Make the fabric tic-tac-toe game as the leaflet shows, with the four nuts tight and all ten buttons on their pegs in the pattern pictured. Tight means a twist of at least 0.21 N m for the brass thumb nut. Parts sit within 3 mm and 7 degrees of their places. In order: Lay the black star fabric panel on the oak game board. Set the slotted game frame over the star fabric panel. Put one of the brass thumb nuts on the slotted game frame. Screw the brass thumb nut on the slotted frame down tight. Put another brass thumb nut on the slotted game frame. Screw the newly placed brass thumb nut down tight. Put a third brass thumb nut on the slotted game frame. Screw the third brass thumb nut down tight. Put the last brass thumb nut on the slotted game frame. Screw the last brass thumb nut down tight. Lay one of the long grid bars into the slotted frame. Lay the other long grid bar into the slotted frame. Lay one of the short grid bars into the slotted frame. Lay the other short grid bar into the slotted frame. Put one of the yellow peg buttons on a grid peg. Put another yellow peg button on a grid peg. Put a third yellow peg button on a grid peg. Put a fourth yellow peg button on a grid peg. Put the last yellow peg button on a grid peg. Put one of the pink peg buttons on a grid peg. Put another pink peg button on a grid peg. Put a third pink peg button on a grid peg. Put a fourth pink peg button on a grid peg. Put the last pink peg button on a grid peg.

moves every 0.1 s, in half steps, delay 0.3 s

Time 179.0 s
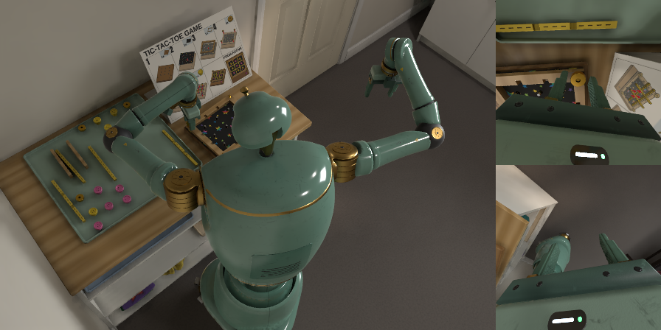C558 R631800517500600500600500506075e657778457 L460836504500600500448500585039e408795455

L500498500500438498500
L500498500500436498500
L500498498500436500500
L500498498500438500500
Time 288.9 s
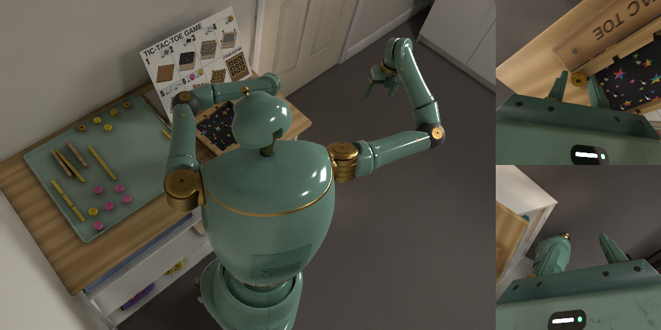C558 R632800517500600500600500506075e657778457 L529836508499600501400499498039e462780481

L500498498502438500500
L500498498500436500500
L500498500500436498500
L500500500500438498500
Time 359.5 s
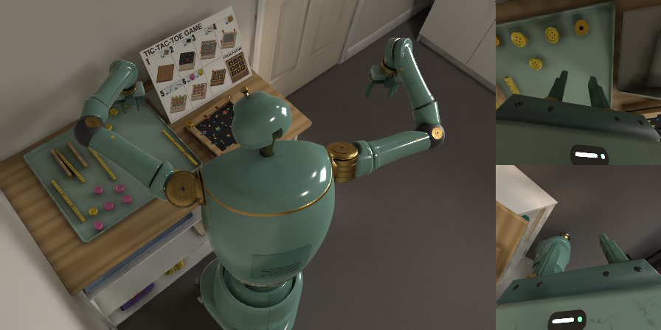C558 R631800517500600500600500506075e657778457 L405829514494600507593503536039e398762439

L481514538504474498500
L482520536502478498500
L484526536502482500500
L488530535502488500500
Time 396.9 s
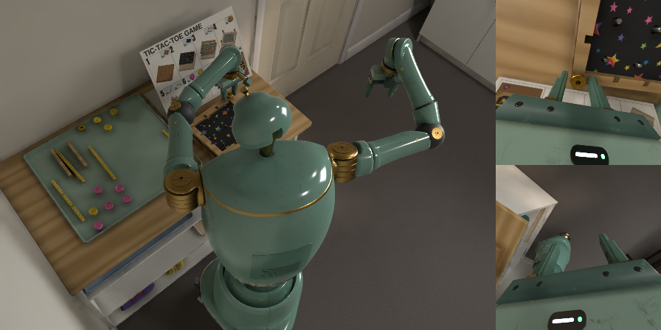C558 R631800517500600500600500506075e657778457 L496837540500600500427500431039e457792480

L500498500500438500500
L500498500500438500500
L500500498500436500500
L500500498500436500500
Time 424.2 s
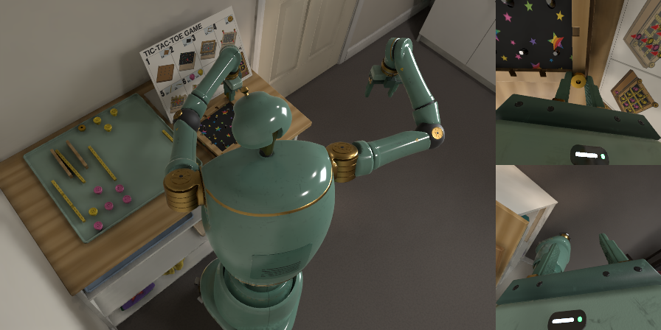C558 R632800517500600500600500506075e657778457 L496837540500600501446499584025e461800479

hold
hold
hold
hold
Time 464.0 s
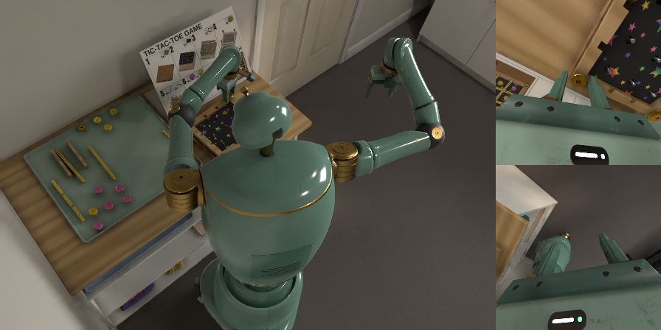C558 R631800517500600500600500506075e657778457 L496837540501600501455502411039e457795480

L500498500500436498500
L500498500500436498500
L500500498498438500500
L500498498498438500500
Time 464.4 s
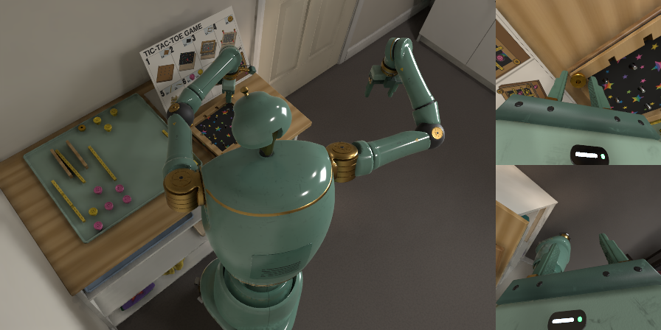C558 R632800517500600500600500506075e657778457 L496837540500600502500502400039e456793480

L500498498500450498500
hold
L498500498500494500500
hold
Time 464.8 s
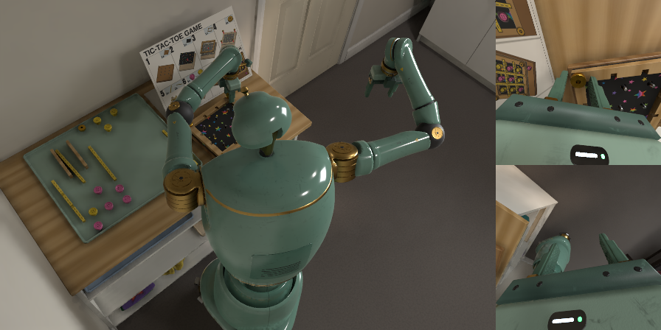C558 R632800517500600500600500506075e657778457 L496837540500600501544501410039e456791480

hold
L500498500
hold
hold
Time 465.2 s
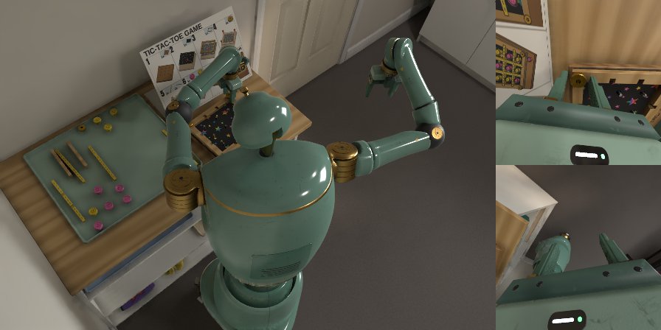C558 R632800517500600500600500506075e657778457 L496837540500600502554501416039e455791480

hold
L500498498500500500496
hold
L500500500500500500496
hold
L500500498500500500496
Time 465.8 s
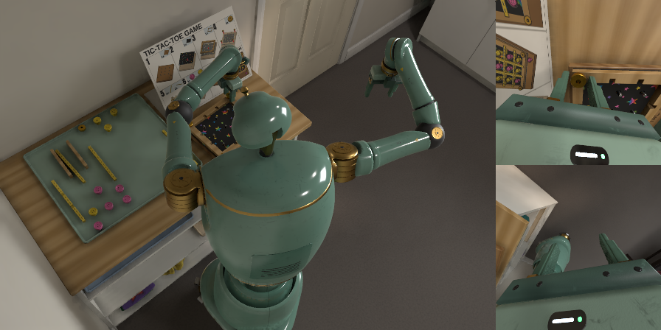C558 R631800517500600500600500506075e657778457 L496837540500600502554501416035e455791480

hold
L498498498500500500496
hold
hold
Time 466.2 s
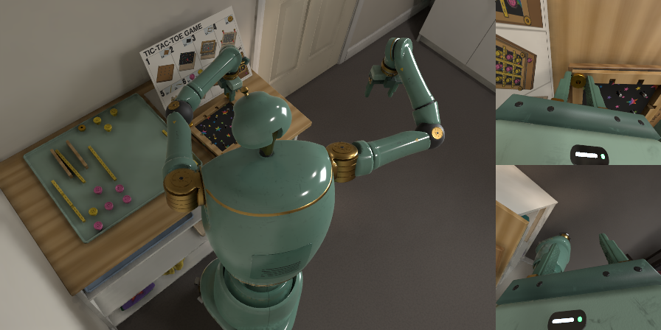C558 R631800517500600500600500506075e657778457 L496837540500600502554501416027e456791480

L500498500
hold
hold
hold
hold
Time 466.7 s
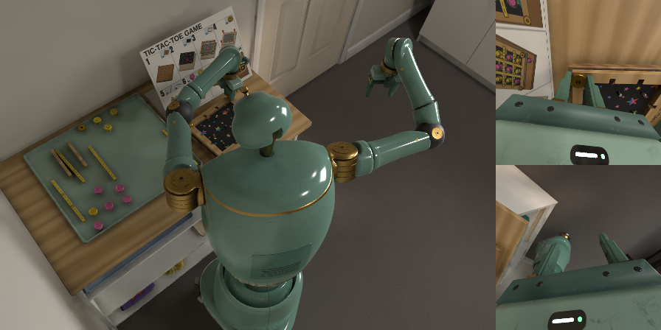C558 R631800517500600500600500506075e657778457 L496837540500600502554501416026e455791480

hold
hold
hold
L500498498
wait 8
L500498498500518500500
L500498498500550500500
L500498498502572500500
L500498498502580500496
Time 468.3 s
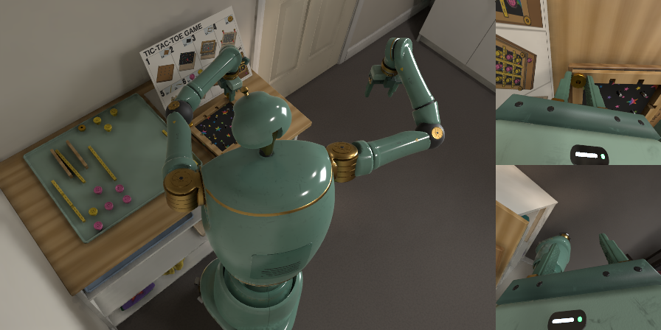C558 R631800517500600500600500506075e657778457 L496837540500600502553501415026e455791480

L500498498502582502506
L502498500500584502506
L500498500500572502500
L500498500502548500500
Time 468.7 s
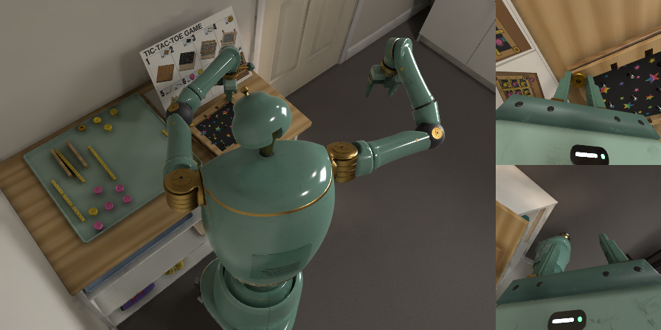C558 R631800517500600500600500506075e657778457 L496837540501600502505502400028e456793480

L498500500502532500500
L500500500500528500506
L500500500500528500500
L500500498502528500500
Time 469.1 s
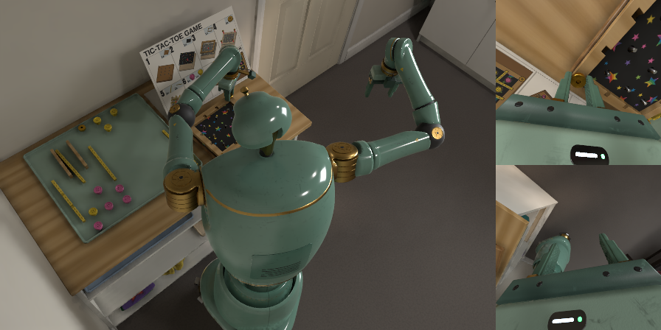C558 R631800517500600500600500506075e657778457 L496837540501600501461502408026e457794480

L500500498502528500500
L500500500500528500506
L500498500500528500500
L500498500500528500500
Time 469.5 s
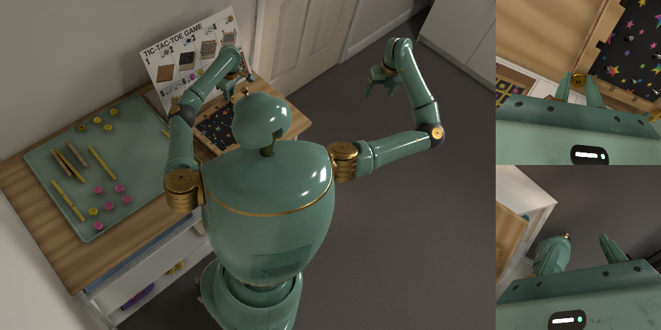C558 R631800517500600500600500506075e657778457 L496837540501600502444502417027e457795480

L500498500500528500500
L500498498502528500506
L500498498502528500500
L500498498500528500500
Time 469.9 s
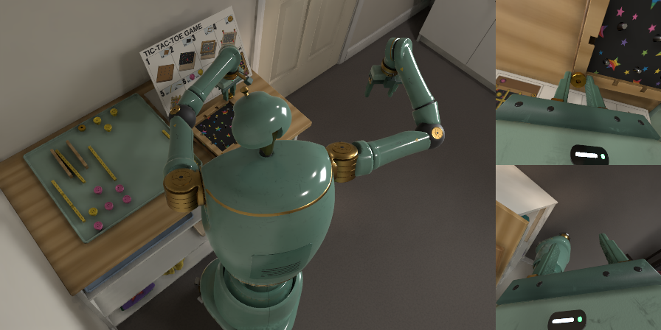C558 R631800517500600500600500506075e657778457 L496837540501600501428501430027e458796480

L500500498500526500500
L500500498500526500500
L500500500500528500500
L498500500500528500500
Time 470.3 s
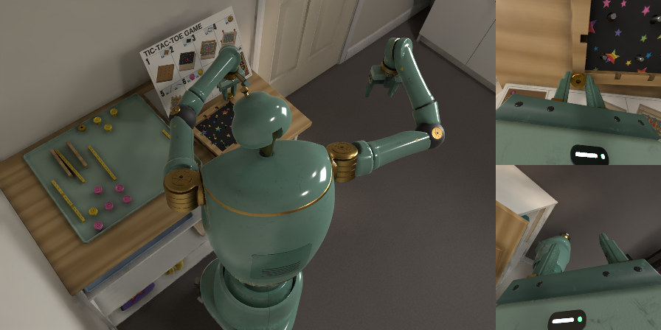C558 R631800517500600500600500506075e657778457 L496837540501600501416502446027e458796480

L500500498502538500506
L500500498502560502500
L500498498500576502500
L500498500500570500506
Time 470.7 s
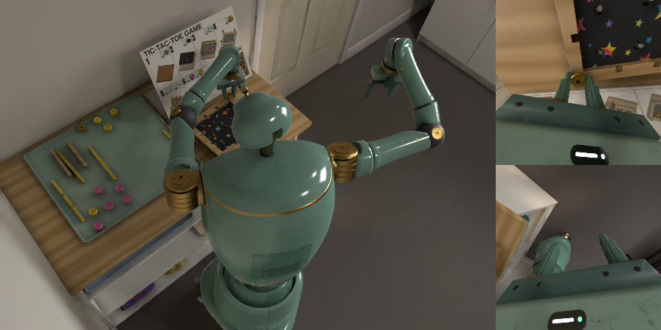C558 R632800517500600500600500506075e657778457 L496837540501600501406502465026e459797480

L500498500500550500500
L500498498500534500500
L500498498500528500500
L500498500502528500500
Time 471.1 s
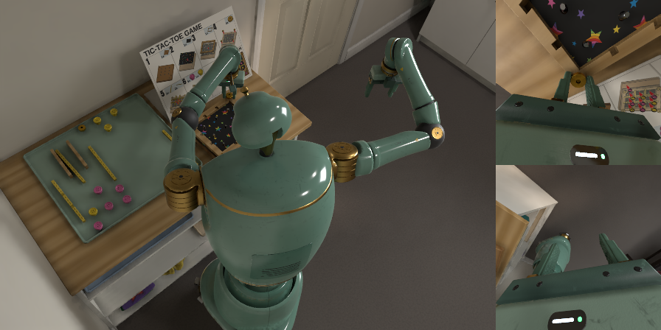C558 R631800517500600500600500506075e657778457 L496837540501600500401501512027e460798479

L500498500502526500500
L500498498500526500500
L498498498500526500506
L500500498500528500500
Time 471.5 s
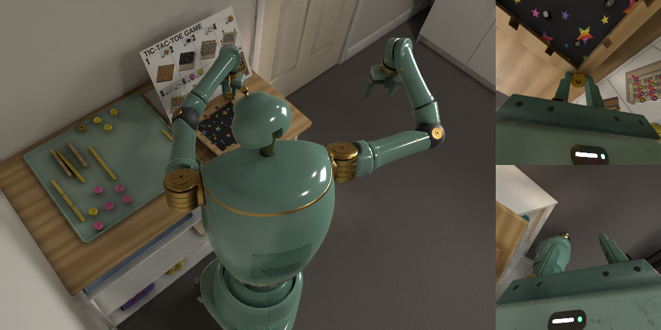C558 R631800517500600500600500506075e657778457 L496837540501600501406500533026e460799479

L500500500500540500500
L500500500500562500500
L498498498500578502506
L498498498500564502506
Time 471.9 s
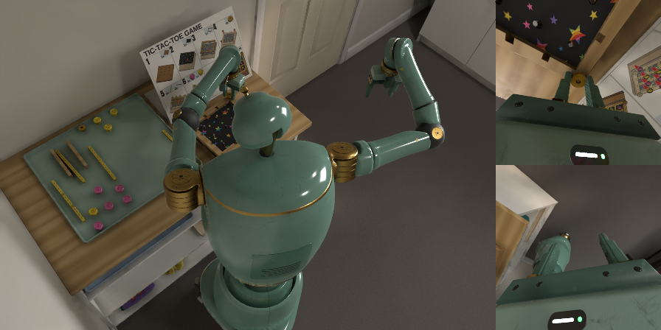C558 R631800517500600500600500506075e657778457 L496837540501600501414500551026e460799479

L500498500500532500500
hold
hold
hold
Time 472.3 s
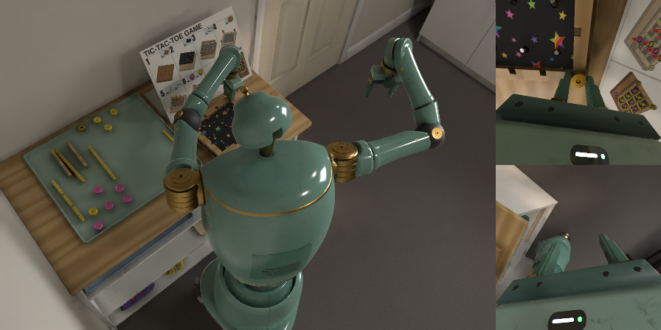C558 R631800517500600500600500506075e657778457 L496837540500600500445500583027e462800479

hold
L500498500500500500515
L500498500500500500513
hold
L500500498
hold
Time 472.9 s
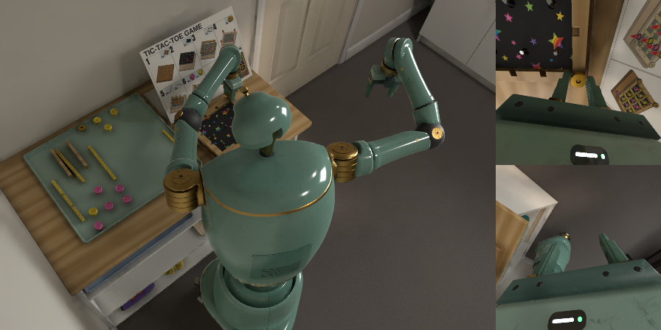C558 R631800517500600500600500506075e657778457 L496837540500600500446500584042e462800479

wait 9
L500498498500486500500
L500498498500462500500
L500498500500444500500
L498498500500436500500
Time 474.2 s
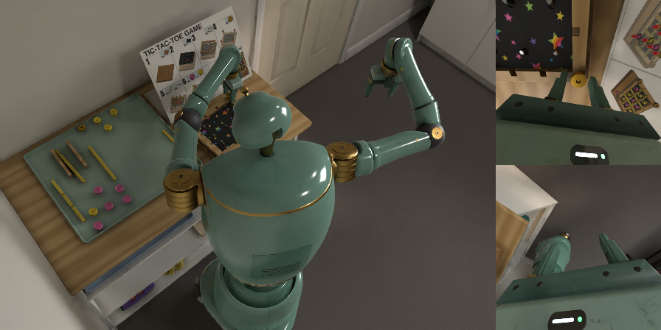C558 R631800517500600500600500506075e657778457 L496837540500600500446500584040e462800479

L498498498500436498500
L500500498500438498500
L500500498500438500500
L500498498500436500500
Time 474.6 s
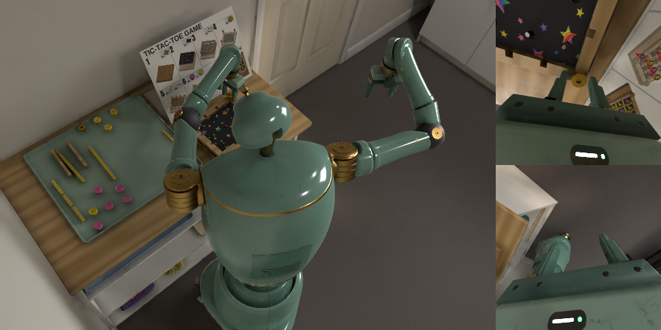C558 R632800517500600500600500506075e657778457 L496837540500600500420500560040e461799479

L500498498500436498500
L500498500500438498500
L500498500500438500500
L500498500500436500500
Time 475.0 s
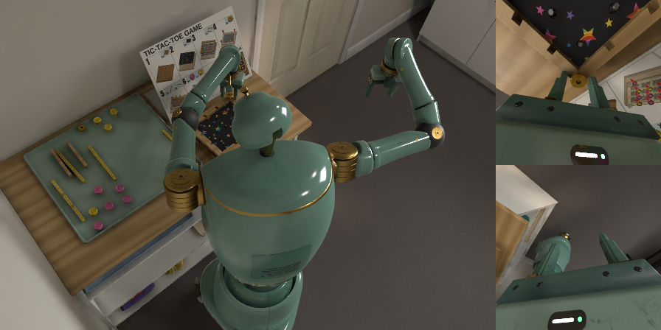C558 R632800517500600500600500506075e657778457 L497837540501600500402501518040e460798479

L500498500500436500500
L500500500498438498500
L500500498498438498500
L500498498500436500500
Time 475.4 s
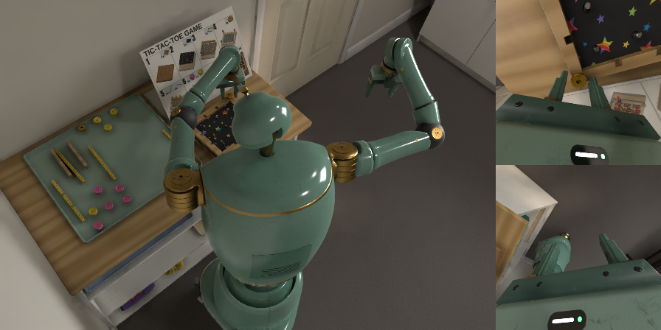C558 R632800517500600500600500506075e657778457 L496837540501600501404501472040e459797479

L500498498500436500500
L500498500500436500500
L500498500500438500500
L500498500500438498500
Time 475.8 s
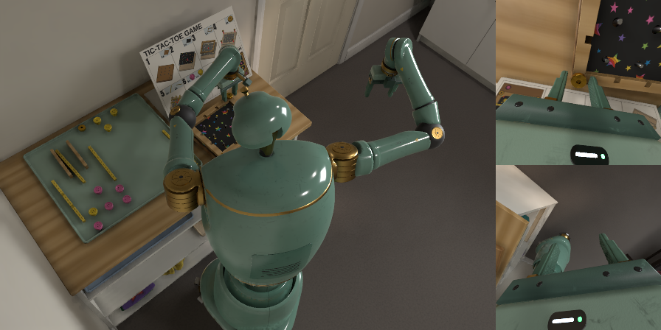C558 R631800517500600500600500506075e657778457 L497837540501600501427502432040e458796480

L498500498500438498500
L498500498500436500500
L500498498500436500500
L500498498500438498500
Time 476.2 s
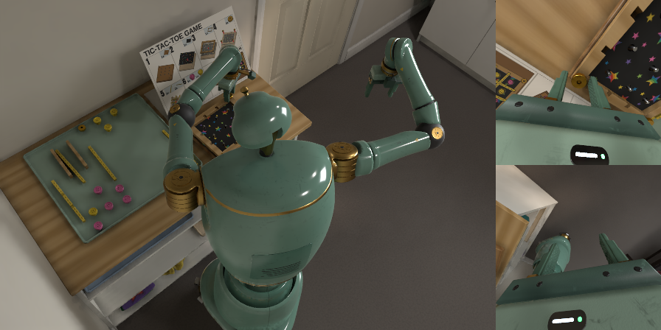C558 R632800517500600500600500506075e657778457 L497837541501600502466502406040e457794480

L500498498500438498500
L500498500498438500500
L500498500498436500500
L500498500500450498500
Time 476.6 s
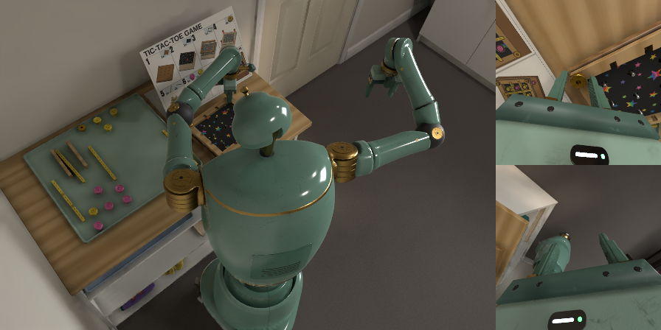C558 R632800517500600500600500506075e657778457 L497837540501600503512502401040e456793480

hold
L498500498500494500500
hold
hold
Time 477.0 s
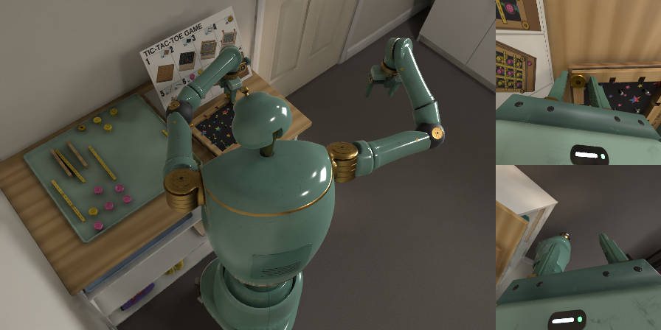C558 R632800517500600500600500506075e657778457 L497837541501600502552502415040e455791480

hold
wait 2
L498498500500500500496
hold
L500498498500500500496
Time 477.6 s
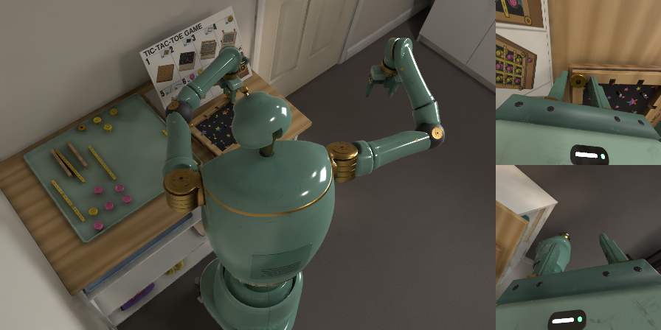C558 R631800517500600500600500506075e657778457 L496837540501600502554502416040e455791480

hold
L500500498500500500496
hold
L500498500500500500496
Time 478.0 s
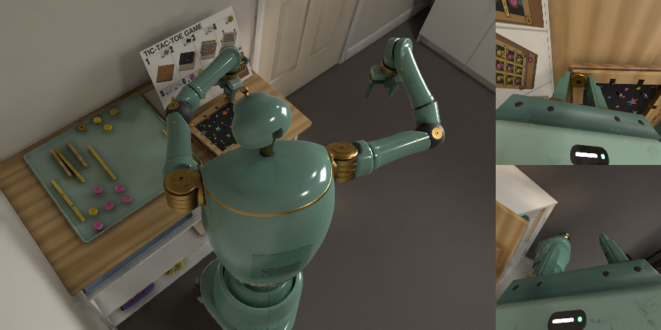C558 R631800517500600500600500506075e657778457 L496837540501600502554501416032e455791480

L500498500
hold
hold
L500498500500500500506
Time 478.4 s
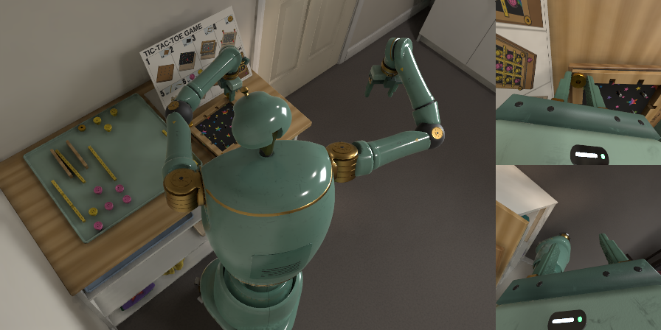C558 R631800517500600500600500506075e657778457 L496837540500600502554501416027e455791480

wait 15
L500498498502514500500
L500498498502538500500
L500498498500556500500
L500498500500564500500
L500498500502564502500
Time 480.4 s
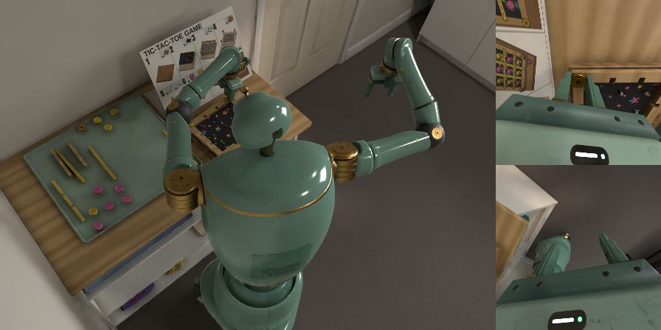C558 R631800517500600500600500506075e657778457 L496837540500600502548502412026e455791480

L498498500502564502500
L500498498500556500506
L500500498500540500500
L500500498502526500500
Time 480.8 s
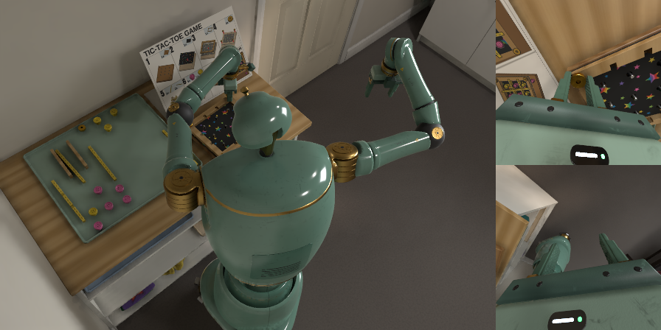C558 R632800517500600500600500506075e657778457 L496837540501600502505502400028e456793480

L500500498502522500500
L500498498500520500500
L500498500500520500500
L500498500500520500506
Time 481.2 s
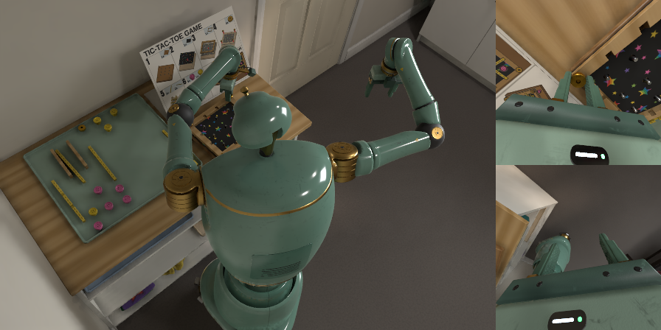C558 R632800517500600500600500506075e657778457 L496837540501600502477502403027e456794480

L500498500500520500500
L500498498500520500500
L500498498502530500500
L500498500502548502500
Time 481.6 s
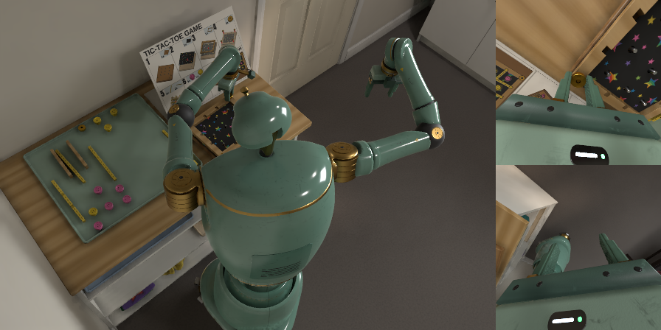C558 R631800517500600500600500506075e657778457 L496837540502600502463502407026e456795480

L500498500500562502500
L500498498500552500500
L500498500502526500506
hold
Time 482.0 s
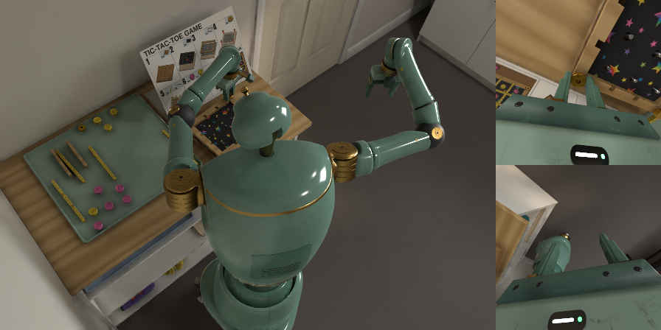C558 R631800517500600500600500506075e657778457 L496837540501600501439502420027e457795480

hold
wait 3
L500498500500500500515
L500498500500500500513
hold
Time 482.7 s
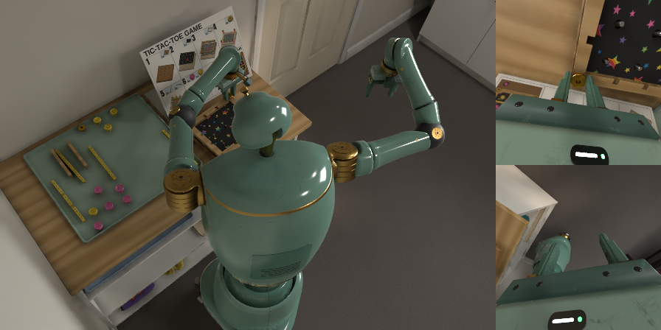C558 R631800517500600500600500506075e657778457 L496837540501600501426502432027e458796480

hold
hold
hold
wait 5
L498500498
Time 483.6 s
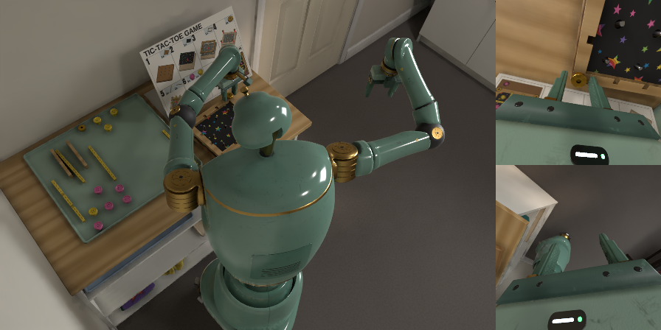C558 R631800517500600500600500506075e657778457 L496837540501600501426502432040e458796480

L498500496500500498460
L498500496
L500500498500500500500
hold
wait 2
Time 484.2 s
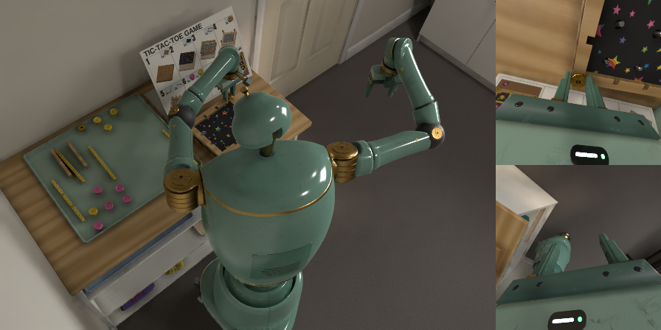C558 R632800517500600500600500506075e657778457 L496837540502600501426502432027e457796479

L498500498500502500500
L498500498500504500500
L500500498500506500500
L500500500500506500500
L500500500500506500500
L502500500500506500500
L502500500500506500500
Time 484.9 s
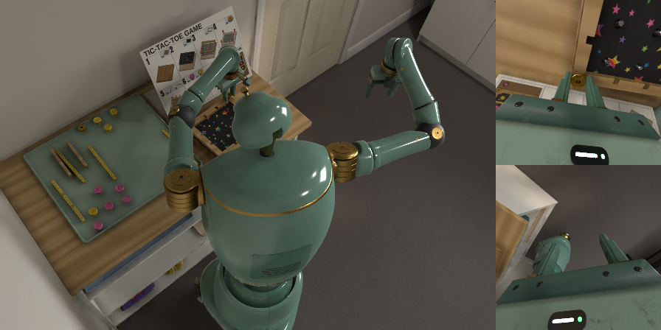C558 R632800517500600500600500506075e657778457 L496837540502600501425502433027e457796480

L500500500502506500500
L500500500502506500500
L500500500500506500500
L500500498500506498500
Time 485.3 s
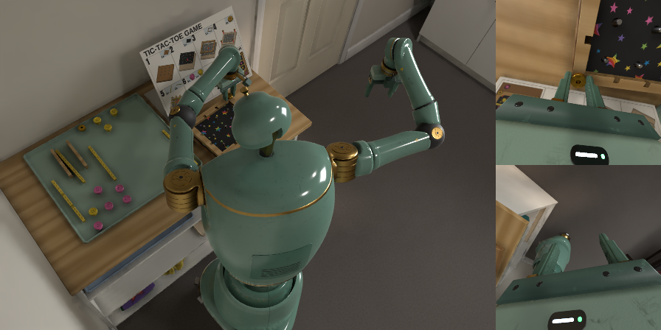C558 R631800517500600500600500506075e657778457 L496837540501600501423501436027e458796480

L500500498500506500500
L500500498502506500500
L500500500502506500500
L500500500500506498500
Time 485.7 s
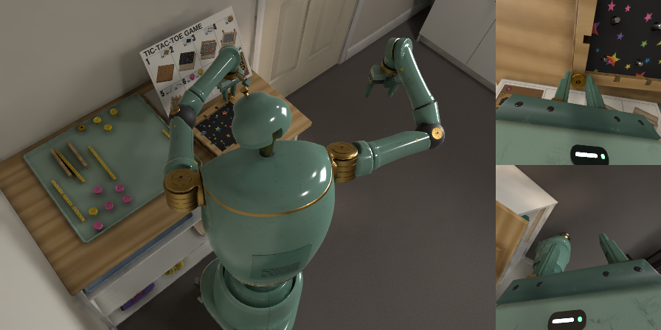C558 R631800517500600500600500506075e657778457 L496837540501600501421502439026e458796480

L500500500500506498500
L500500498500506500500
hold
L500500500500506500500
